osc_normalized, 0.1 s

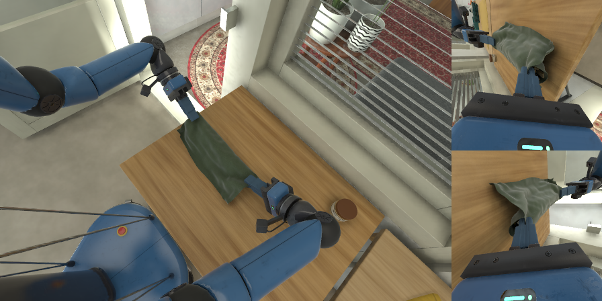R 523 -131 66, 0 84 -54, 0 54 84, 2. L 525 142 69, 0 -84 -54, 1 54 -84, 3. Base. Camera 293 -200 679, 35 27 -90, 76 -65 9

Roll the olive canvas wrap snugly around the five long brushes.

[0.000, -0.003, 0.018, 0.000, 0.000, 0.000, 0.98, 0.004, -0.002, 0.023, 0.000, 0.000, 0.000, 0.88, 0.000, 0.000, 0.000]
